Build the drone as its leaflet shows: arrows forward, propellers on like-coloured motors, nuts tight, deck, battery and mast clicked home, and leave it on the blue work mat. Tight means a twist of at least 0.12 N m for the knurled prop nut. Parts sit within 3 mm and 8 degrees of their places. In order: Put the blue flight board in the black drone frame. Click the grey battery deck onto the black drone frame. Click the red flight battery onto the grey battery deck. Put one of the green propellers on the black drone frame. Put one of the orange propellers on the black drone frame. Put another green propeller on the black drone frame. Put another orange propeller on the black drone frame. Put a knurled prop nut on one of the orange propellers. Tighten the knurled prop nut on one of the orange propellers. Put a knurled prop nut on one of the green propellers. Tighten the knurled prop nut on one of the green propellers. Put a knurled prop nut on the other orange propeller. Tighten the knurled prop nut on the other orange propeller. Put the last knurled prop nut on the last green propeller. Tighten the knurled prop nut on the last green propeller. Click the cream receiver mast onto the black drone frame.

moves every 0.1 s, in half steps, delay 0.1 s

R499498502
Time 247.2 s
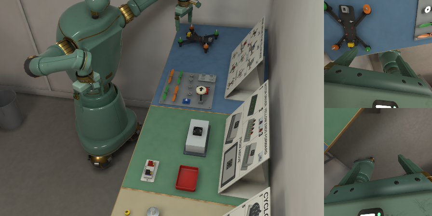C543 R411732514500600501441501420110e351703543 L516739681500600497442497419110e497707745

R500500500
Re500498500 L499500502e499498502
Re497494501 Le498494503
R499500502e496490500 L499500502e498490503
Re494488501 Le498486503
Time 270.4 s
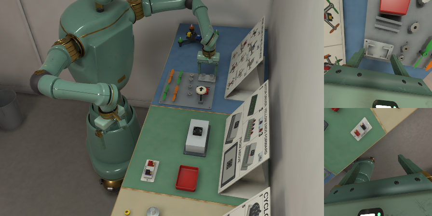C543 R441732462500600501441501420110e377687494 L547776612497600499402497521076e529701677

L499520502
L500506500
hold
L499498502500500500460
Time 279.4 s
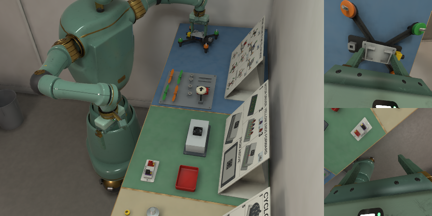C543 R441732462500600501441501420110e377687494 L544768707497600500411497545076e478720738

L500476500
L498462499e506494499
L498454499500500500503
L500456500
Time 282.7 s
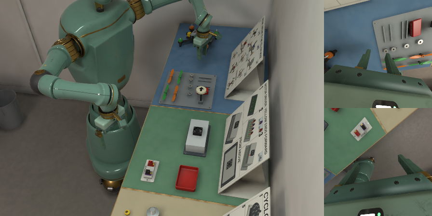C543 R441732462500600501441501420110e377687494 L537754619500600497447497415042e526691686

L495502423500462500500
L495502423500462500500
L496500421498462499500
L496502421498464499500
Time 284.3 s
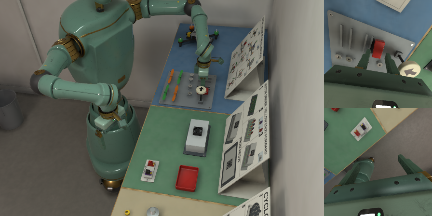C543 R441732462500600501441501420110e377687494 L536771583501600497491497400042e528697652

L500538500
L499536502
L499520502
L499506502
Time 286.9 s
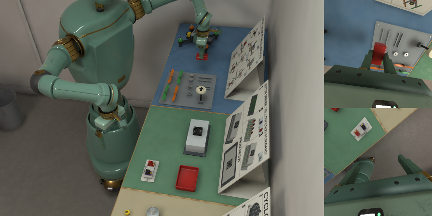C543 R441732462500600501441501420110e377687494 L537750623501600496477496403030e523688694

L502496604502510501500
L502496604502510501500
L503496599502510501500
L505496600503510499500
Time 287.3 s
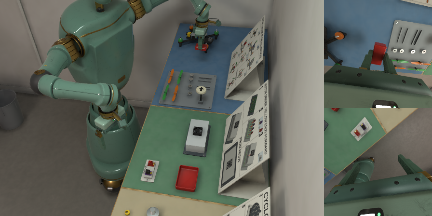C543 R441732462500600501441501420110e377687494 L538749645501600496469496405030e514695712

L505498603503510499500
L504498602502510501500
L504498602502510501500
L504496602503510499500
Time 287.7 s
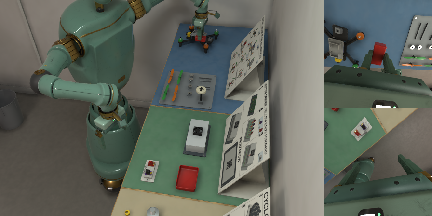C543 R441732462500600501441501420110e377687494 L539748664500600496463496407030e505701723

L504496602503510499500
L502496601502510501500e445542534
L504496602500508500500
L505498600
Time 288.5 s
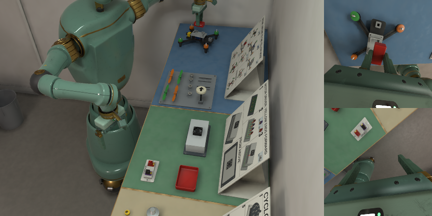C543 R440732462500600501441501420110e377687494 L540750704501600496455497411030e483716737

L500536512
L499520502
L498506499
hold
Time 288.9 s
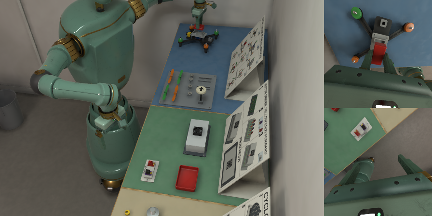C543 R441732462500600501441501420110e377687494 L540756707500600497455497411030e480719738

hold
L499510502
L499520502
L500524500
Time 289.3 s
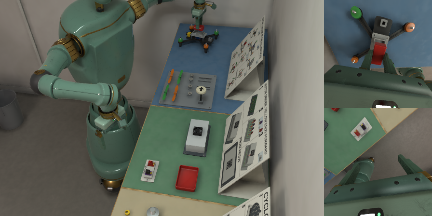C543 R441732462500600501441501420110e377687494 L540758707500600497455497411030e480720738

L500522500
L498514499
L498504499
hold
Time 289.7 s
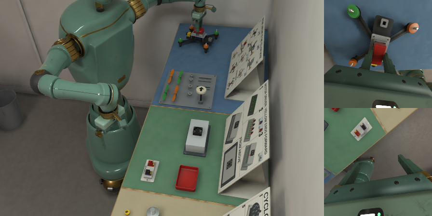C543 R441732462500600501441501420110e377687494 L540762707500600497455497411030e479721738

hold
L501500503
L501502503
L499504502
L499504502
L500506500
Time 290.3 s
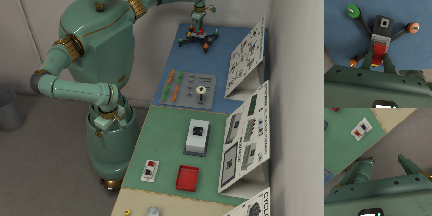C543 R441732462500600501441501420110e377687494 L540763707500600497455497411030e479721738

L500508500
L500510500e497514498
L499508502e497514498
L499508502e498506499
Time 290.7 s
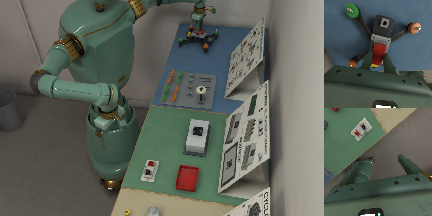C543 R440732462500600501441501420110e377687494 L540764707500600497455497411030e479723737

L499510502
hold
hold
hold
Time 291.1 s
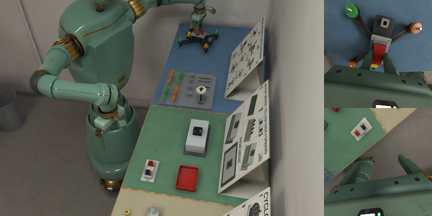C543 R440732462500600501441501420110e377687494 L540765707500600497455497411030e479723737

L498506499
L498508499
L497508501
L499508502
L499508502
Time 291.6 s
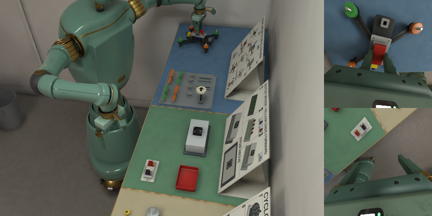C543 R440732462500600501441501420110e377687494 L540765707500600497455497411030e479723737

L499510502
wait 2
L500506500
L500502500
L500498500
L499494502
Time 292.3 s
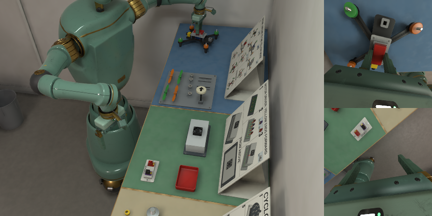C543 R441732462500600501441501420110e377687494 L540765707500600497455497411030e479723737

L499492502
L498490499
hold
hold
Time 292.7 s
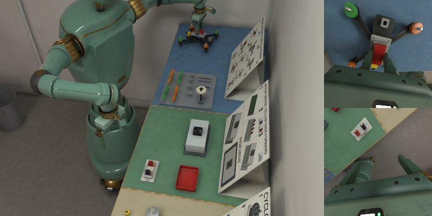C543 R441731462500600501441501420110e377687494 L540764707500600497455497411030e479723738

hold
L499500502
L499502502
L500502500
L498502499500500500514
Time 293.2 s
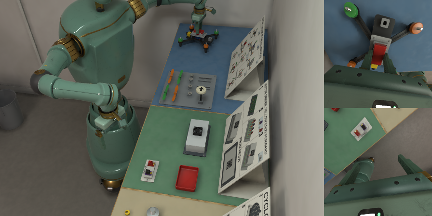C543 R441731462500600501441501420110e377687494 L540765707500600497455497411030e479723738

L498500499500500500510
hold
hold
L499498502
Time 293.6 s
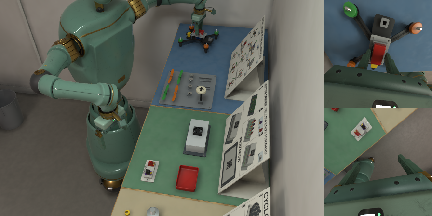C543 R441732462500600501441501420110e377687494 L540765707500600497455497411040e479723738

L499488502
L500476500
L500462500e507490500
L500454500
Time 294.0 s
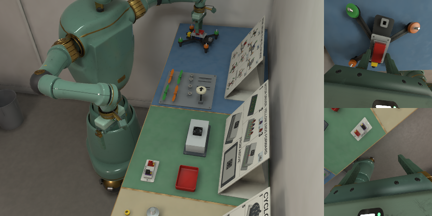C543 R441732462500600501441501420110e377687494 L540760707500600497455497411040e479721738

L500456500
L499462502
L499476502
hold
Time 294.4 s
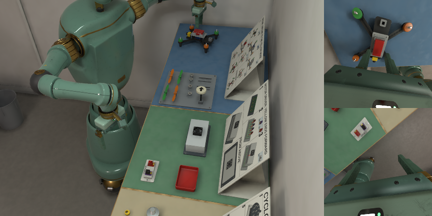C543 R441732462500600501441501420110e377687494 L540753707500600497455497411040e480717738

L500500500
hold
hold
hold
L494494487500506500500
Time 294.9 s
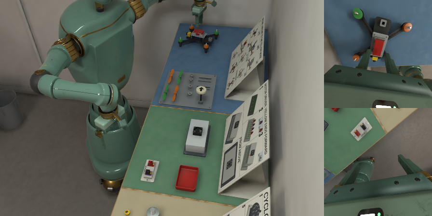C543 R441732462500600501441501420110e377687494 L540753707500600497455497411040e481717738

L488490471500512500500
L483486456500518500500e508494498
L479484444500524500500e515494495
L474490429500530500500e521490492
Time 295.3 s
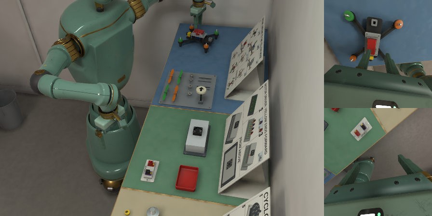C543 R440732462500600501441501420110e377687494 L538751700500600497446497416040e482716738

L472496421500534500500e529486488
L470502417500536500500e533484486
L468506416499536502497e538484482
L468508416497536501500e540482478
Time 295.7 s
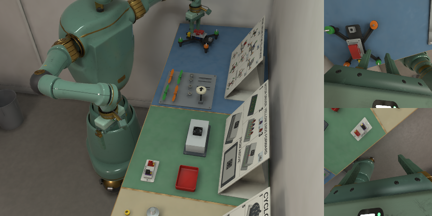C543 R440732462500600501441501420110e377687494 L531750681499600498424498435039e490712734

L471510415497536501497e545474474
L472510418499536502500
L470510417499536502500
L471510415498536499500
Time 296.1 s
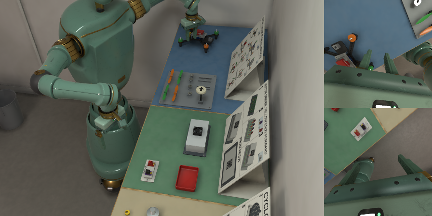C543 R441732462500600501441501420110e377687494 L526753663498600498410497457036e501705727

L471512415498536499497
L470510417497536501500e557456441
L470510417497536501500e552456429
L470510417497536501500e551460424
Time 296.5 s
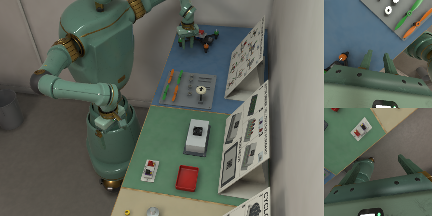C543 R441731462500600501441501419110e377686494 L520755645498600499402497483033e513695714

L470510417497536501500e548468417
L471508415497536501500e543470407
L470510414497534501500
L470518417498528499500
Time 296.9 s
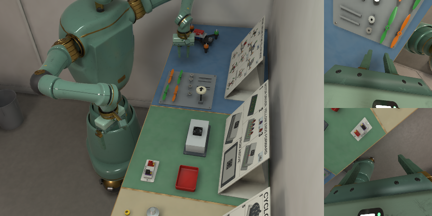C543 R441732462500600501441501420110e377687494 L514758627497600499400497509033e523689695

L476528423498522499500
L482546446497512501500
L492560471
L498556489
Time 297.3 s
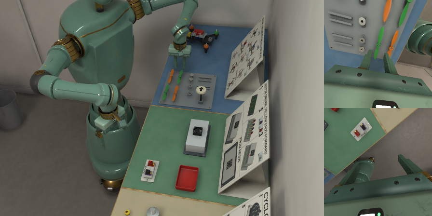C543 R441732461500600501441501420110e377687494 L510767615497600500402497520033e528691679

L499540497
L500522500
hold
hold
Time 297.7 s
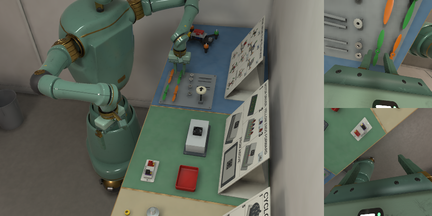C543 R441732462500600501441501420110e377687494 L510773615497600499402497519033e528695678

hold
L499510502500500500495
L499522502
L500528500500500500497
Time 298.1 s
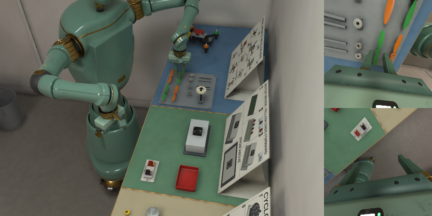C543 R440732462500600501441501420110e377687494 L510775615497600499402497519028e528696678

L500526500
L497516501
hold
hold
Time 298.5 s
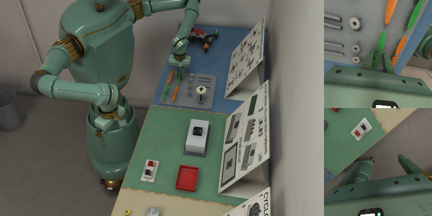C543 R441732462500600501441501420110e377687494 L510779615497600499402497519025e529698677

L500498500500500500494
hold
L499500502500500500494
L499500502
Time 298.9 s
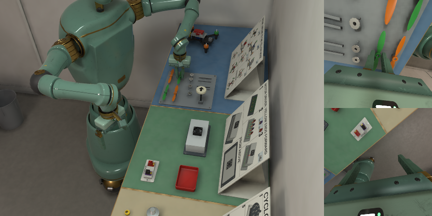C543 R441732462500600501441501420110e377687494 L510779614497600499402497519015e529698677

L499500502500500500494
hold
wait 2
L499482502
L499464502
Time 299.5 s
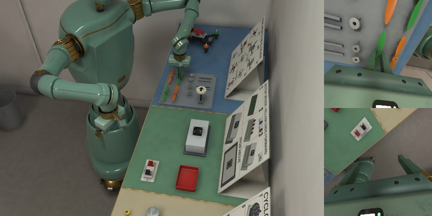C543 R441732462500600501441501420110e377687494 L510779615497600499402497519015e529698678

L499444502
L502428504
L511420516500498500500
L522424536500494500500
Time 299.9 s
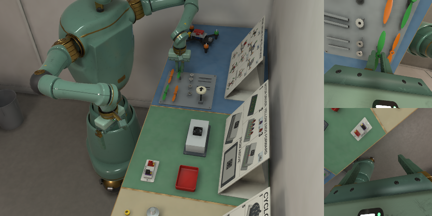C543 R441732462500600501441501420110e377687494 L511765615497600499402497519015e527690683

L535446560502490501500
L546472580502486501500
L552490586501486498500
L552496586501486498500
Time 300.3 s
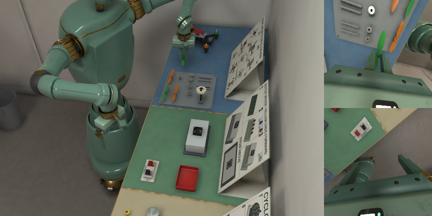C543 R441732462500600501441501420110e377687494 L519756629496600498401497511015e521691701

L551498587503486499500
L550498589503484499500
L550498589503484499500
L553498588503486499500
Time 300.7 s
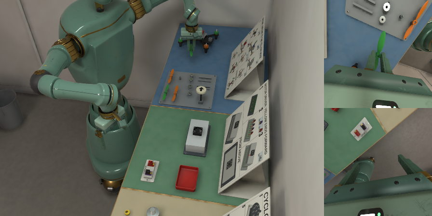C543 R441732462500600501441501420110e377687494 L529755647497600498400497500015e511698717

L554498589501486498500
L553496588501486498500
L554496589503486499500
L554498589502484501500
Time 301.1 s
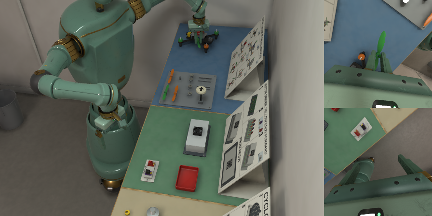C543 R441732462500600501441501420110e377687494 L540754666497600497401497490015e502704727

L553498588501484498500
L552498590501486498500e476518515
L552496590503486499500e486516507
L553496588503486499500e492510505
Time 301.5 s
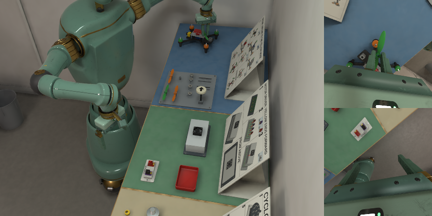C543 R440732462500600501441501420110e377687494 L551754685497600497402497480015e497707730

L553496588503486499500e496504502
L552498590501486498500
L553502588501490498500
L549506586503494499500
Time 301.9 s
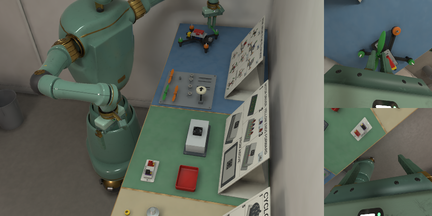C543 R441732462500600501441501420110e377687494 L561753701497600496404496471015e497708730

L538524570
L528542549
L516546527
L505538510
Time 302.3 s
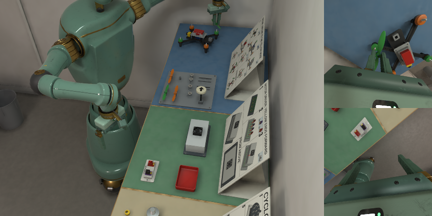C543 R441732462500600501441501420110e377687494 L570759716497600497405496468015e500706728

L498522503
hold
L499500502
hold
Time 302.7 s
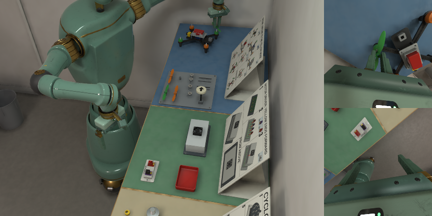C543 R441732462500600501441501420110e377687494 L570763717498600498405497468015e500706728

L500500500
L500506500
L503512499
L504514500
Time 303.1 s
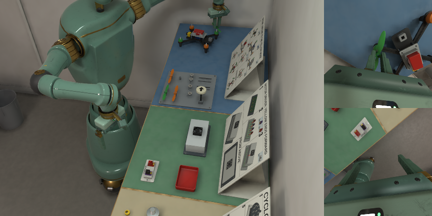C543 R441732462500600501441501420110e377687494 L570764717498600497405497468015e500706728

L504514500
L502508501
hold
hold
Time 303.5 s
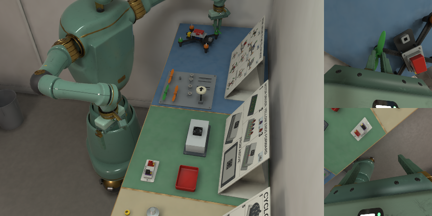C543 R441732462500600501441501419110e377687494 L571767717498600498405497468015e501706728

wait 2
L498500499
hold
L497502501
L499504502
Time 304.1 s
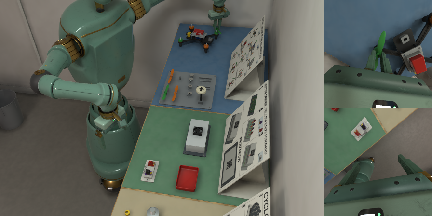C543 R441732462500600501441501420110e377687494 L571767717498600498405497468015e500706728

L500506500
L500504500
hold
hold
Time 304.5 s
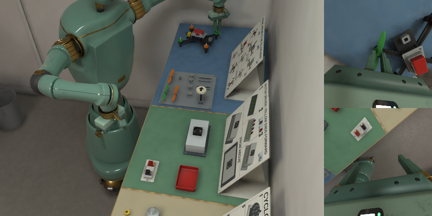C543 R441732462500600501441501420110e377687494 L571768717498600498405497468015e501706728

L500502500
L500506500
L500508500
L500510500
L500508500
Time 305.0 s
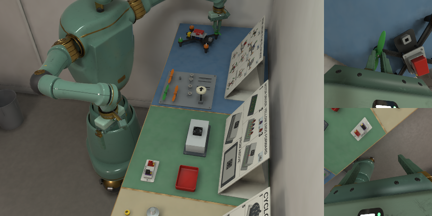C543 R441732462500600501441501420110e377687494 L571770717497600498405497468015e501706727

L499506502
L499504502
hold
L500502500
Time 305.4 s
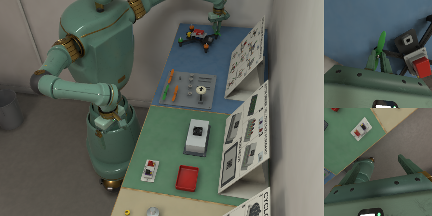C543 R440732462500600501441501420110e377687494 L571771717498600498405497468015e501706727

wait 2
L498502499500500500514
L497500501500500500511
L499500502
L500498500
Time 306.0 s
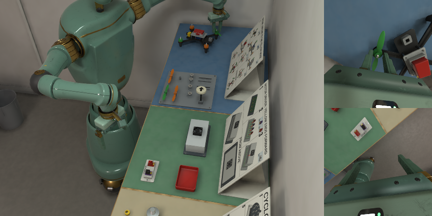C543 R440732462500600501441501420110e377687494 L571771717498600498405497468026e501706728

L500490500
L500480500
L500472500
L500466500
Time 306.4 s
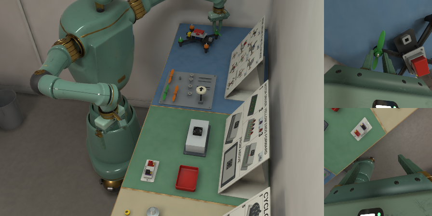C543 R441732462500600501441501420110e377687494 L571769717498600498405497468026e500706728

L500466500
L499470502
L499482502
hold
